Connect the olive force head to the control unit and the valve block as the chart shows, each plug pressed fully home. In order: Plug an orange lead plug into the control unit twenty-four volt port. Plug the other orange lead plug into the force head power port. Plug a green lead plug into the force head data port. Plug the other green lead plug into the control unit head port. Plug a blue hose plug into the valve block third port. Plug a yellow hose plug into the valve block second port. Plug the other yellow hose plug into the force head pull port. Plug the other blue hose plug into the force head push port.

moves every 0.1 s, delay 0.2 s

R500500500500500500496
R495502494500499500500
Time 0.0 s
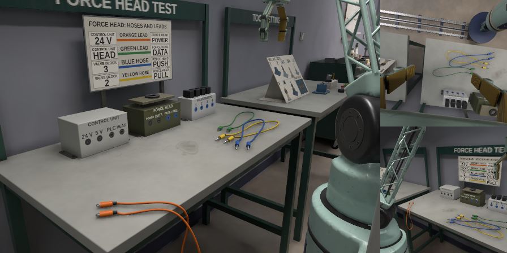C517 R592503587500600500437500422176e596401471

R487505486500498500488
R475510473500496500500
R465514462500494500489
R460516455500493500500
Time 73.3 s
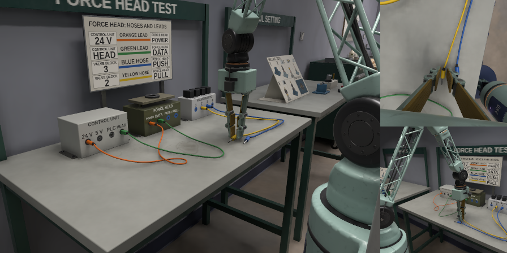C517 R544586518503600503577499436022e566400462

hold
R499500500500499500478
hold
R500500500
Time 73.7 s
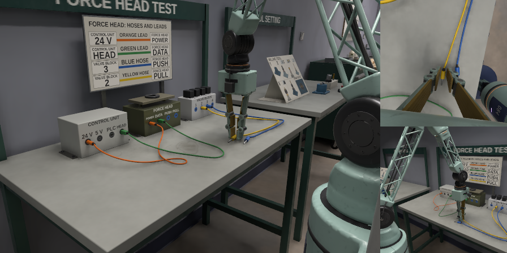C517 R544587518503600503577500436020e566400462

hold
hold
hold
R499488501500503500500
R496475503500507501500
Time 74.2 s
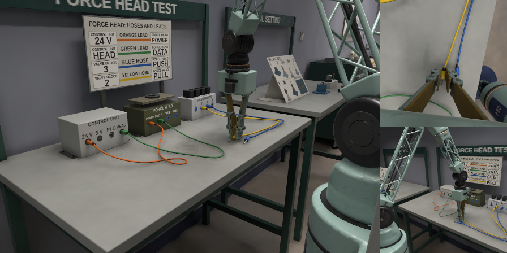C517 R544587518503600503577500436013e566400462

R491464505499516501500
R486463509498524502500
R480469513497529502500
R476478516498529503500
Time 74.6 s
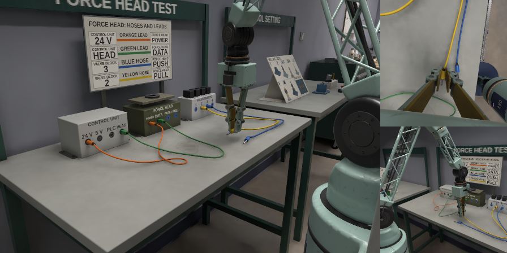C517 R541576520502600503566501425013e569395454

R472489518498529503500
R471493519499530503500
R468496521500530504500
R467499521500530504500
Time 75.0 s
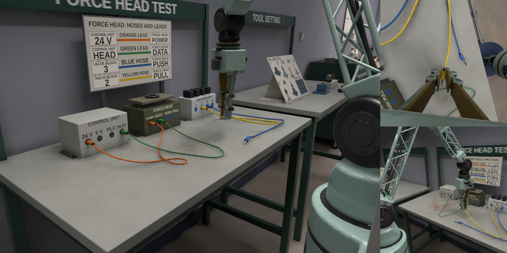C517 R532567526500600499530500404013e567396455

R467501522501529504500
R467503522501529504500
R468505521502529504500
R469509521502530505500
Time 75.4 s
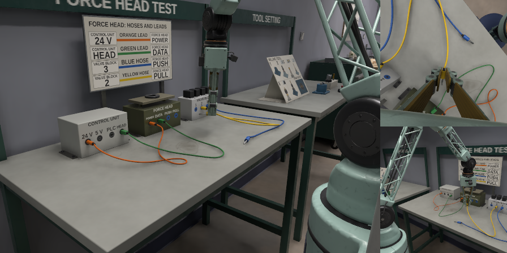C517 R518567535496600500487500401013e560401461

R471517520503529504500
R471523521503527504500
R473520521503518503500
R477511519502509502500
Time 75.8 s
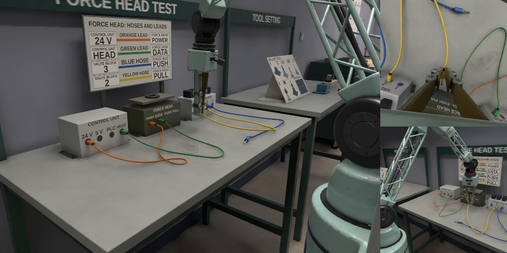C517 R506572544493600504448500415013e553406468

R483505514
R489503508501501501500
R495501504
hold
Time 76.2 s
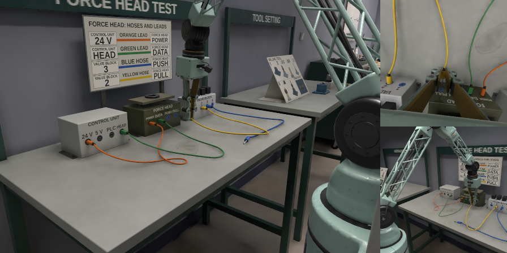C517 R497576551493600506437500422013e548411473

hold
hold
hold
hold
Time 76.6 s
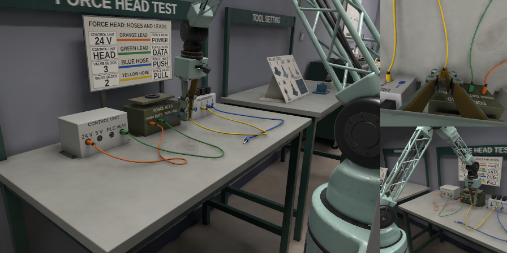C517 R496576551492599507437500422013e548411472

R498500501
R497500502
R497500502
R497500502
R497500503500499501500
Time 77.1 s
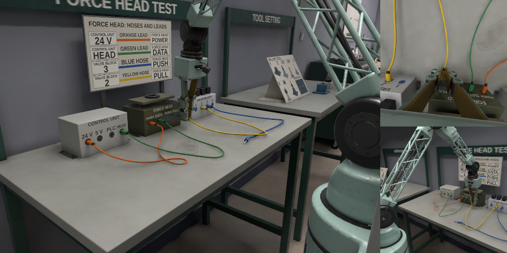C517 R496576552492599507437500422013e548411473

R496500503
R496500503
R495500503
R495500504
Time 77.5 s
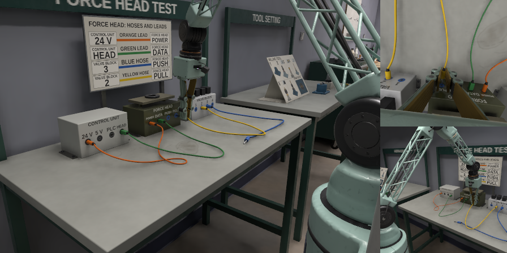C517 R494576553491599507438500422013e547412474

R495500504
R495500503
R495500504
R494500504
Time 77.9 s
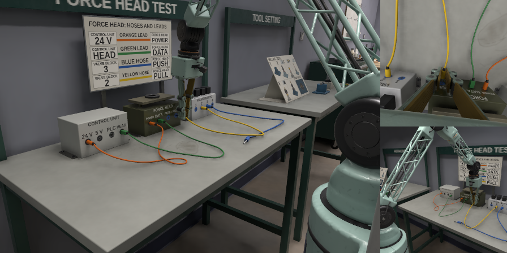C517 R493576554492599506438500422013e546413475

R494500505
R494500504
R494500504
R493500505
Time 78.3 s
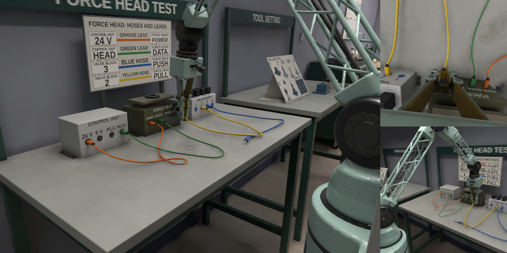C517 R491576556492599506437500422013e545414476

R492500506
R491500507501500501500
R491500507
R492500506
